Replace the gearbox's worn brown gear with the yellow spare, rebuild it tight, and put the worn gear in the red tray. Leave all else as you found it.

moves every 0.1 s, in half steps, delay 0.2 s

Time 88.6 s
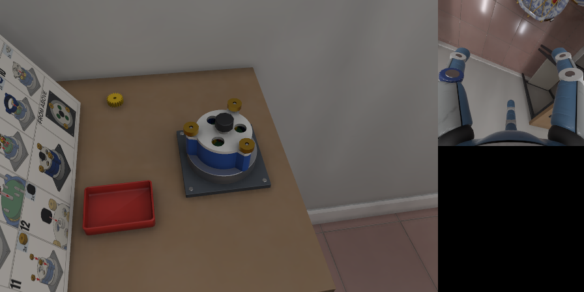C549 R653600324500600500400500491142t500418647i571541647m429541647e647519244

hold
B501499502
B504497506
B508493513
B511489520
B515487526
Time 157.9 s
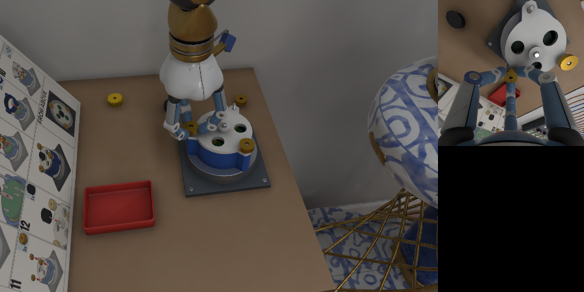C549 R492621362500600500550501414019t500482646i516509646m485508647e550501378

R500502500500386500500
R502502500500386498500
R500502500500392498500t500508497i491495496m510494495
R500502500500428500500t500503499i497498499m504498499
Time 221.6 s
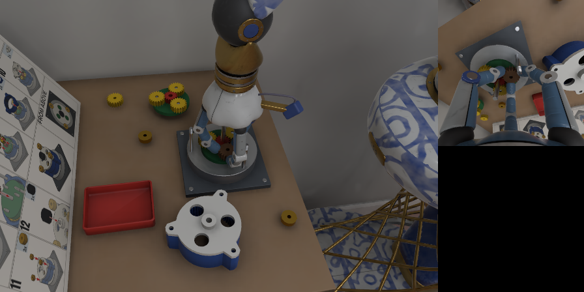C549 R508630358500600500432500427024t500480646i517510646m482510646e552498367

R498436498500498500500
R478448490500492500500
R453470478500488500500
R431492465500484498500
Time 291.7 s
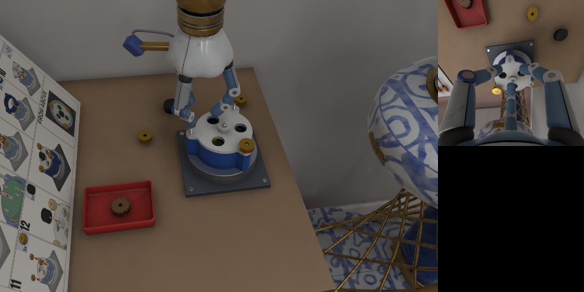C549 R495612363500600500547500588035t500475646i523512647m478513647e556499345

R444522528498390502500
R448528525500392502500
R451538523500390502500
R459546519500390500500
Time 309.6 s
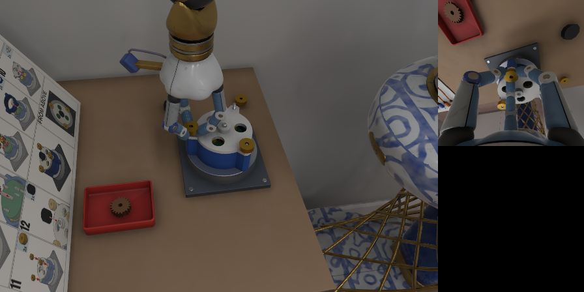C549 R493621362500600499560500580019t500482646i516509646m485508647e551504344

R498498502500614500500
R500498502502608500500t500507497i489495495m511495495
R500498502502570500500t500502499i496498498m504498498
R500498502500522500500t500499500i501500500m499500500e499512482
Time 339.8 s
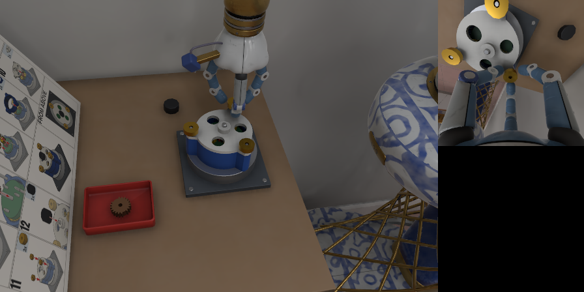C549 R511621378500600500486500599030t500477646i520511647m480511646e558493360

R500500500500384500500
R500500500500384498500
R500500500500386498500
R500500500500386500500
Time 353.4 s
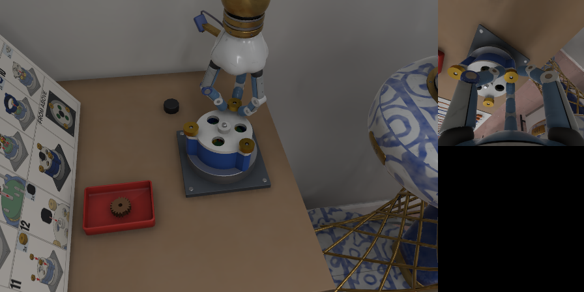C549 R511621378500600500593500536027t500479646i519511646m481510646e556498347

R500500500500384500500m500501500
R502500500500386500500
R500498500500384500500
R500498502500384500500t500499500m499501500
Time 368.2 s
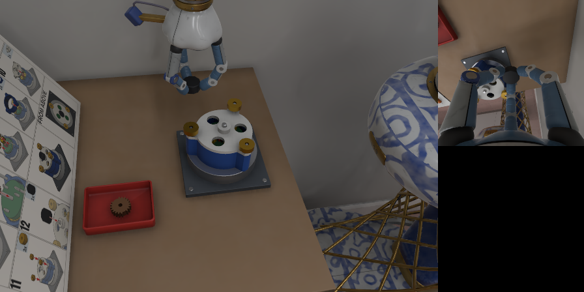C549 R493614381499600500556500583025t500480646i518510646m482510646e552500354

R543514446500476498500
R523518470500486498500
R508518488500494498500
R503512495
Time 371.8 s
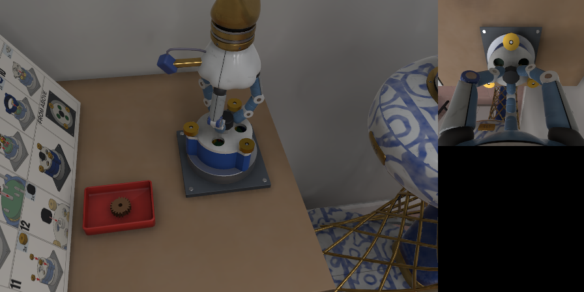C549 R506618364500600500534500594025t500480646i518510646m482511646e560495349

hold
hold
hold
R500498500498500498500
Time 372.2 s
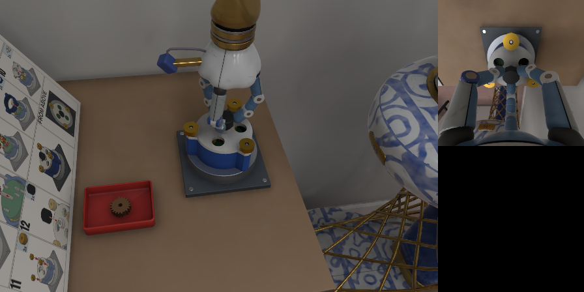C549 R506617364500600500534500594025t500480646i518510646m482511646e560494349

R500496502
R500498502
R500504500
R500510498
R500510500
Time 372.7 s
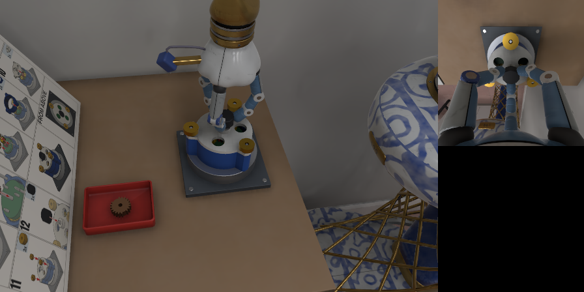C549 R506617365500600499534500594025t500480646i518510646m482511646e560494349

R500510500
R500512500
R500512500
R500500500
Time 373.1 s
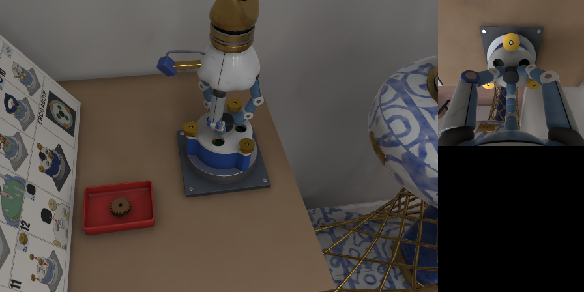C549 R506619364500600499534500594025t500480646i518510646m482511646e559495349

hold
hold
hold
hold
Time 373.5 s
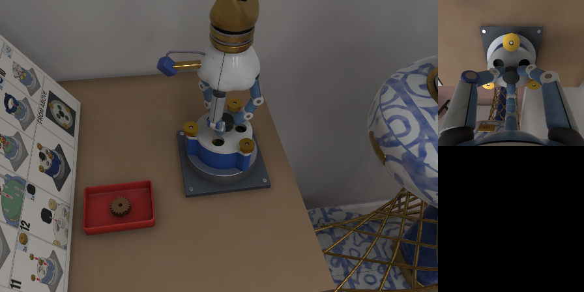C549 R506619364500600499534500594025t500480646i518510646m482511646e559495349

hold
R500498500
R500496500
R500496500
hold
hold
R500500500
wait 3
Rt500509496i488492494m512494494
R500498500t500502499i498499499m502499499
Rt500499500i501500500m499500500
R500498500t500499500i501501500m499501500
Rt500498500i501501500m499501500
Rt500498500i502501500m498501500
Rt500493500i507504500m494503500
Rt500492500i507504500m493504500
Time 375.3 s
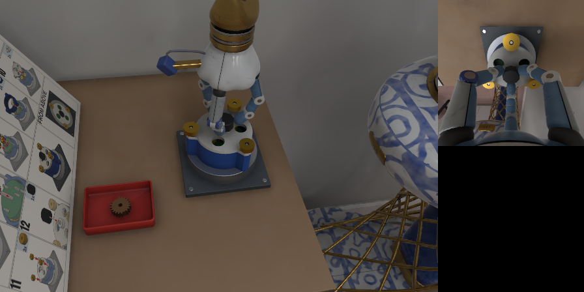C549 R506619364500600499534500594030t500477646i520512647m480512646e559495349

hold
hold
R500492500
R500474502t500499501
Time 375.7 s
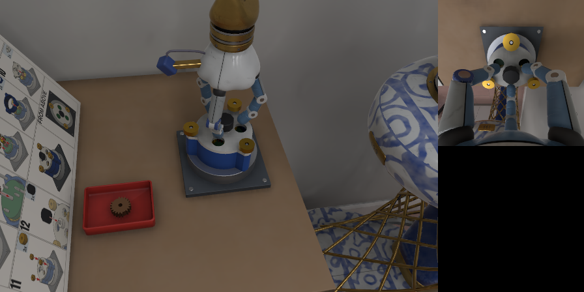C549 R506618364500600499534500594043t500470646i526515647m474515646e559495349

R504452501
R513432502
R519422503
R521422504
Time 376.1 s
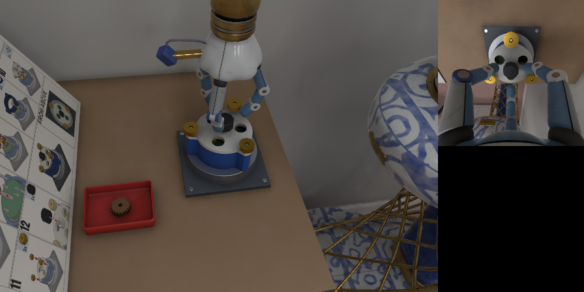C549 R506614364500600499534500594047t500468646i527516647m473516646e563492350

R517436505
R511456502
R506476501
R504490499
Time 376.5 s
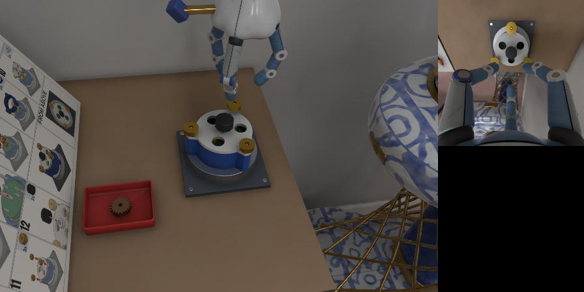C549 R510598365499600499534501594048t500468647i527516647m472516646e575485353

hold
hold
hold
hold
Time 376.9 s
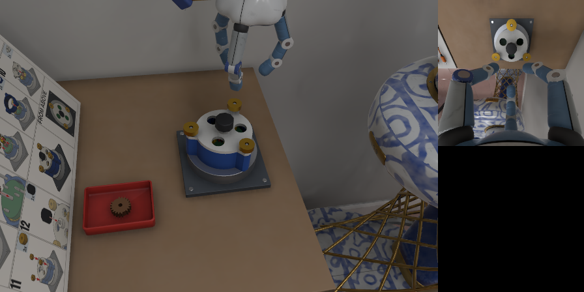C549 R511593365500600500534500594048t500468647i527516647m472516646e578484354

hold
hold
hold
hold
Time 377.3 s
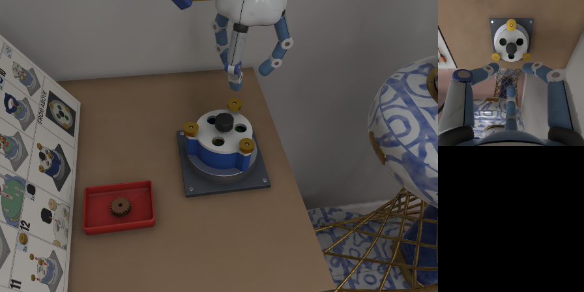C549 R511593365500600500534500594048t500468647i527516647m472516646e578484354

hold
hold
hold
hold
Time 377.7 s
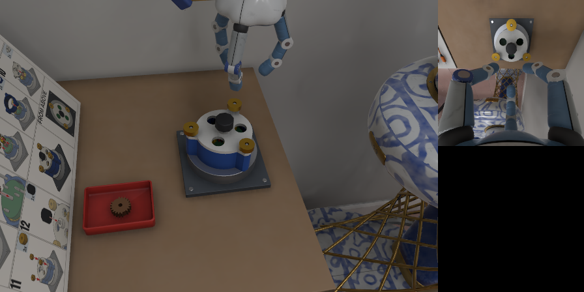C549 R511593365500600500534500594048t500468647i527516647m472516646e578484354

done
